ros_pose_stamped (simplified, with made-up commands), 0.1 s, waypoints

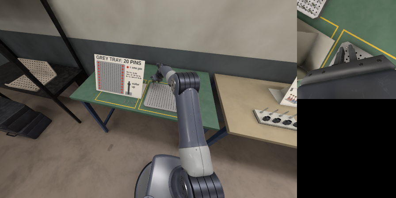R 729 300 59, 37 38 -85, 72 -70 0, 16. Base. Camera 16 173 665, 62 16 -77, 25 -97 0
pose: {position: {x: 0.7288, y: 0.2996, z: 0.0585}, orientation: {x: -0.886, y: -0.374, z: -0.252, w: 0.107}}
gripper: {position: 0.0163}
base: {forward: 0.0000, left: 0.0000, turn_left: 0.000}

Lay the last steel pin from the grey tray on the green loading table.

pose: {position: {x: 0.7288, y: 0.2996, z: 0.0385}, orientation: {x: -0.889, y: -0.371, z: -0.247, w: 0.107}}
base: {forward: 0.0004, left: 0.0000, turn_left: -0.001}
